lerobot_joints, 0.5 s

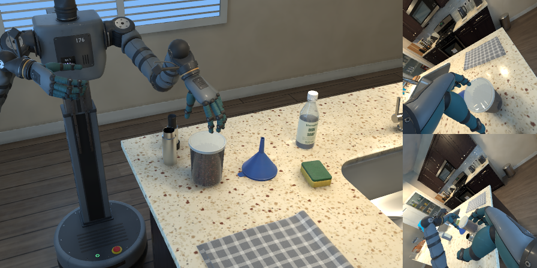R joints 37 32 -9 135 -114 71 -83, 410 -24 315, 2 99 -16, 99 -5 -15, 80, tips 15 -1 124, 21 94 125, 4 94 125, -12 95 122, -28 97 106. L joints 63 16 -6 78 4 -103 17, 594 282 191, 3 1 -100, -93 -37 -3, 96, tips 15 14 122, 21 -94 126, 4 -107 125, -13 -107 121, -28 -102 104. Torso joints 780. Camera 1611 -147 859, -78 33 -54, 38 92 1
{"right_j1.pos": 36.8, "right_j2.pos": 32.4, "right_j3.pos": -8.9, "right_j4.pos": 134.5, "right_j5.pos": -114.1, "right_j6.pos": 71.0, "right_j7.pos": -82.7, "right_grip.pos": 83, "right_thumb_x.pos": 15.2, "right_thumb_y.pos": -0.8, "right_thumb_z.pos": 124.3, "right_index_x.pos": 21.0, "right_index_y.pos": 93.7, "right_index_z.pos": 125.5, "right_middle_x.pos": 4.0, "right_middle_y.pos": 94.4, "right_middle_z.pos": 125.3, "right_ring_x.pos": -12.5, "right_ring_y.pos": 94.6, "right_ring_z.pos": 121.7, "right_little_x.pos": -28.2, "right_little_y.pos": 96.8, "right_little_z.pos": 106.1, "left_j1.pos": 62.8, "left_j2.pos": 16.5, "left_j3.pos": -6.1, "left_j4.pos": 77.6, "left_j5.pos": 4.2, "left_j6.pos": -102.6, "left_j7.pos": 16.8, "left_grip.pos": 100, "left_thumb_x.pos": 15.0, "left_thumb_y.pos": 13.8, "left_thumb_z.pos": 122.4, "left_index_x.pos": 20.8, "left_index_y.pos": -94.0, "left_index_z.pos": 126.1, "left_middle_x.pos": 3.7, "left_middle_y.pos": -107.1, "left_middle_z.pos": 124.6, "left_ring_x.pos": -12.7, "left_ring_y.pos": -107.2, "left_ring_z.pos": 120.9, "left_little_x.pos": -27.7, "left_little_y.pos": -102.1, "left_little_z.pos": 103.5, "t1.pos": 779.6}

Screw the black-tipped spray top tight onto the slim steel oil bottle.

{"right_j1.pos": 46.7, "right_j2.pos": 26.7, "right_j3.pos": -22.2, "right_j4.pos": 124.7, "right_j5.pos": -120.1, "right_j6.pos": 71.3, "right_j7.pos": -89.5, "right_grip.pos": 68, "right_thumb_x.pos": 14.6, "right_thumb_y.pos": 3.1, "right_thumb_z.pos": 124.0, "right_index_x.pos": 21.0, "right_index_y.pos": 90.0, "right_index_z.pos": 125.2, "right_middle_x.pos": 4.0, "right_middle_y.pos": 90.8, "right_middle_z.pos": 125.3, "right_ring_x.pos": -12.5, "right_ring_y.pos": 90.6, "right_ring_z.pos": 121.7, "right_little_x.pos": -27.1, "right_little_y.pos": 92.8, "right_little_z.pos": 108.1, "left_j1.pos": 55.1, "left_j2.pos": 20.2, "left_j3.pos": -8.2, "left_j4.pos": 96.7, "left_j5.pos": 6.4, "left_j6.pos": -115.0, "left_j7.pos": 25.1, "left_grip.pos": 76, "left_thumb_x.pos": 15.1, "left_thumb_y.pos": -3.7, "left_thumb_z.pos": 124.4, "left_index_x.pos": 20.8, "left_index_y.pos": -88.7, "left_index_z.pos": 125.4, "left_middle_x.pos": 3.7, "left_middle_y.pos": -91.2, "left_middle_z.pos": 125.3, "left_ring_x.pos": -12.6, "left_ring_y.pos": -92.2, "left_ring_z.pos": 121.8, "left_little_x.pos": -27.7, "left_little_y.pos": -90.9, "left_little_z.pos": 108.5, "t1.pos": 780.9}
